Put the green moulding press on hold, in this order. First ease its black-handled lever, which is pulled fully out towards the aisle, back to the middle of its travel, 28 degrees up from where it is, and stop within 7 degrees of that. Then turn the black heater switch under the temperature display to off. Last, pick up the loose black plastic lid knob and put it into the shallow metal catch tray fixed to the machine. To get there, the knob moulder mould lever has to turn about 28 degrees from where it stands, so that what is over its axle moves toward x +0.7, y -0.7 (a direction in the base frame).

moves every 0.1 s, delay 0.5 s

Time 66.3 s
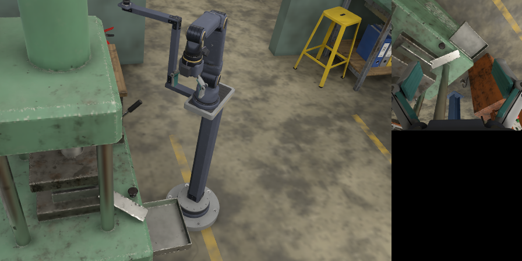C543 R517713528500600500588500453096e540677596

hold
R496505505500502500500
R491513513500504500494
R484522522500507500500
R477528530500509500494
R474531534500510500500
R475533535500511500496
R476533534500511500500
R476531535500511501495
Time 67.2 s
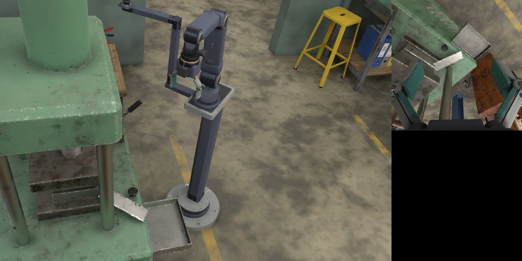C543 R513718533500600500585500447090e541676601

R475531536501511501500
R472531536501511500496
R472532535500511500500
R474533534500510501496
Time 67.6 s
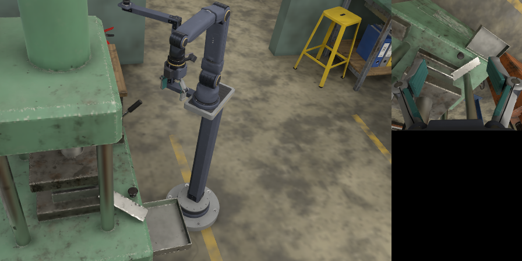C543 R502733548501600500575499434083e543675611

R474533533501510501500
R473532533501511500495
R473532534500511500500
R474532534500511501494
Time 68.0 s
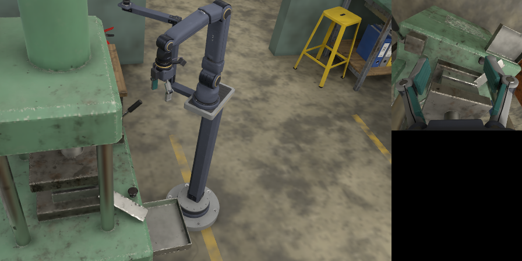C543 R490747564501600499563499422076e544675614

R475532534501511501500
R476534535501510501492
R478537531500509501500
R480539525500508501490
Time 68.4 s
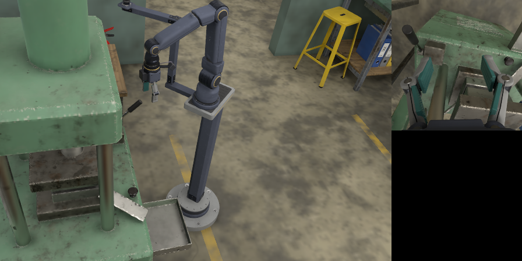C543 R479762579501600500550499413068e539675610

R484541519501506501500
R489543514501504501492
R493540507500502500500
R497533501500501500500
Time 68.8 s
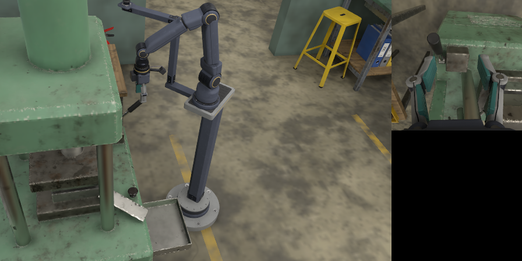C543 R469777594501600499536499407057e529677603

R500521498
hold
R500501499
R500500500500500501460
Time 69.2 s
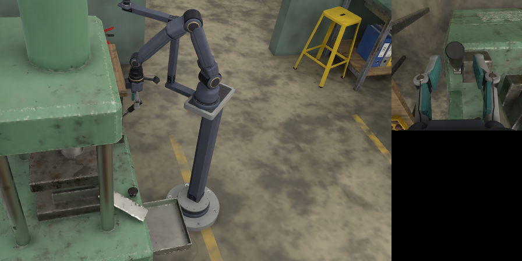C543 R464796601501600500529500404046e513683597

R500500500500500500460
R499499500500500500460
hold
R500500500
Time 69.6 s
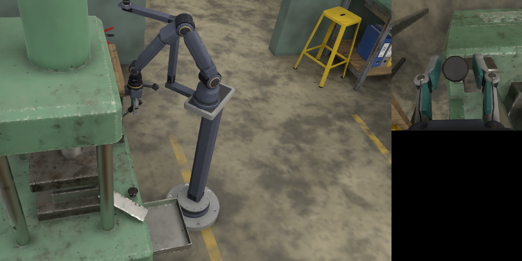C543 R464801600500600500529500404046e509685596

R500500500500500500460
R500500500500500500465
hold
R500500500
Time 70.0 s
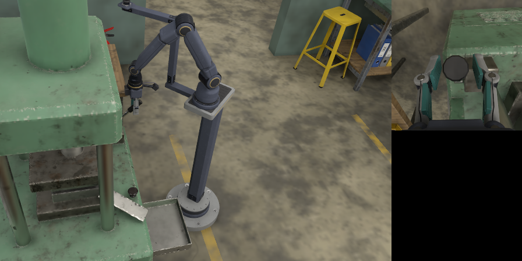C543 R463801600500600500528500404042e510685596

hold
hold
hold
R495495499
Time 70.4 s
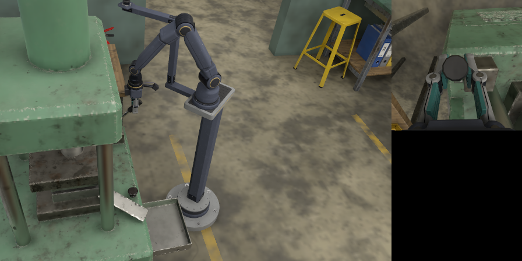C543 R463801600500600500529500404022e510685596

R489490498
R485488497
R484488496
R483489495
R483490495
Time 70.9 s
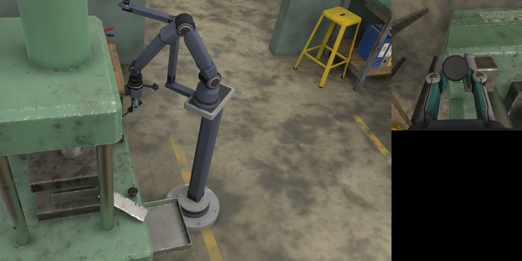C543 R463801600500600500528500404021e510685595

R482491494
R484493495499500501528
R490496497
hold
